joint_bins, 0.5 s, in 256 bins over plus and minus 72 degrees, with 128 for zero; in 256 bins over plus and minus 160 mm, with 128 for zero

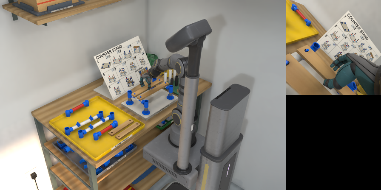R joints 13 -2 -13 124 29 25 -46, 445 -132 118, 1 -2 -100, 100 -6 1, 38, tips 12 14 104, 18 65 106, 3 65 105. Torso joints 459. Base. Camera -581 985 1097, 56 -60 -57, -73 -68 0

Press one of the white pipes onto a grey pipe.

128 126 128 125 123 132 133 122 128 128 128 127 126 128 128 127 128 128 128 128 128
